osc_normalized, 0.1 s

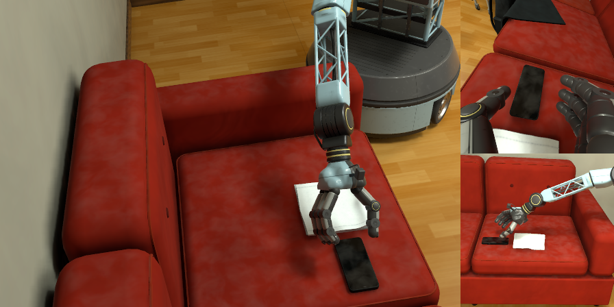R 1070 432 446, 54 50 -68, 78 -60 19, 94, tips 0 -65 176, 30 52 178, 0 53 178, -30 52 178. Camera 1915 838 1551, -55 -50 -67, -61 79 -9

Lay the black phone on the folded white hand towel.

[0.026, 0.063, -0.018, 0.042, -0.037, 0.028, -0.06, 0.000, 0.018, 0.000, 0.000, 0.000, 0.000, 0.000, 0.000, 0.000, 0.000, 0.000, 0.000]
